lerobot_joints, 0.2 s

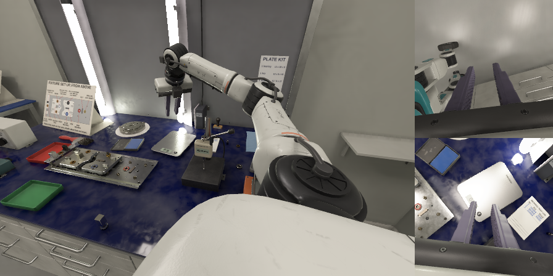R joints 97 79 -77 73 -109 86 31, 497 -670 239, 35 -29 -89, -64 -77 0, 28. L joints 112 61 -93 125 107 -96 154, 351 238 204, 0 0 -100, 100 -3 0, 35. Torso joints 397. Base. Head -69 32. Camera 102 -84 529, 31 -79 -52, -93 -36 0
{"right_j1.pos": 96.6, "right_j2.pos": 79.2, "right_j3.pos": -77.3, "right_j4.pos": 72.9, "right_j5.pos": -108.7, "right_j6.pos": 85.6, "right_j7.pos": 31.3, "right_grip.pos": 22, "left_j1.pos": 111.6, "left_j2.pos": 60.5, "left_j3.pos": -93.4, "left_j4.pos": 125.2, "left_j5.pos": 107.5, "left_j6.pos": -96.2, "left_j7.pos": 153.9, "left_grip.pos": 27, "t1.pos": 397.5, "forward.pos": 0.0, "left.pos": 0.0, "turn_left.pos": 0.0, "pan.pos": -68.7, "tilt.pos": 31.6}

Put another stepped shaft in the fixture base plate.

{"right_j1.pos": 96.1, "right_j2.pos": 80.8, "right_j3.pos": -76.5, "right_j4.pos": 68.3, "right_j5.pos": -108.3, "right_j6.pos": 83.8, "right_j7.pos": 25.3, "right_grip.pos": 30, "left_j1.pos": 111.6, "left_j2.pos": 60.5, "left_j3.pos": -93.4, "left_j4.pos": 125.2, "left_j5.pos": 107.5, "left_j6.pos": -96.2, "left_j7.pos": 153.9, "left_grip.pos": 27, "t1.pos": 397.5, "forward.pos": 0.1, "left.pos": 0.0, "turn_left.pos": 0.0, "pan.pos": -68.5, "tilt.pos": 31.6}
